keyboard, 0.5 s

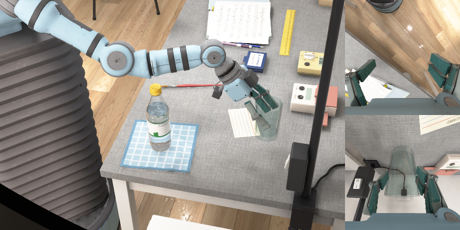R 204 951 1077, 61 77 -18, 28 1 96, 67. L -182 906 1817, 0 100 0, -49 0 87, 120. Camera 1081, -3 66 75, 100 5 0

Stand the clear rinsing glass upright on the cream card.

R> a26 f19 w90 e4 x16
